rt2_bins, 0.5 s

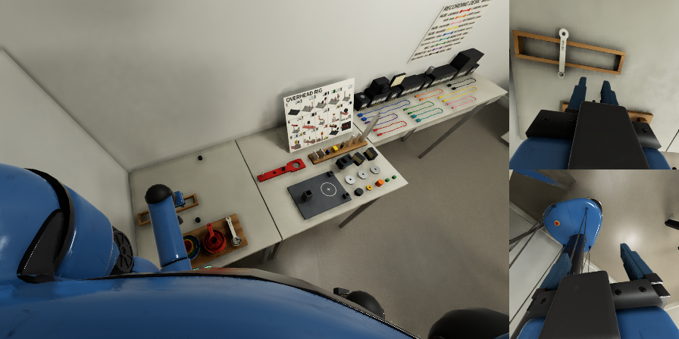R 123 -215 174, 0 0 -100, 0 -100 0, 94. L 356 405 106, 22 14 -97, 56 -83 1, 30. Base. Head 12 58. Camera 98 14 927, 52 11 -85, 21 -98 0

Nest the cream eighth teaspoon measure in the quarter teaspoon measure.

0 128 128 128 128 128 128 0 101 186 111 128 128 128 174 128 128 128 128 128
